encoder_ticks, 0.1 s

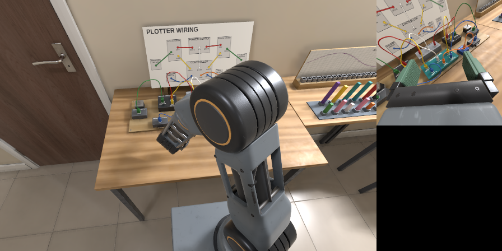R joints -32 20 134 75 -69 154, 483 67 191, 80 -56 -22, -57 -82 0, 94. Torso joints 471. Base. Head -7 52. Camera 15 158 692, 62 -7 -78, -11 -99 0
1681,2274,3570,2898,1266,3802,94,471,0,0,2048,1974,2634

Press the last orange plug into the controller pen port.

1681,2267,3569,2900,1267,3795,94,471,0,0,2048,1974,2634
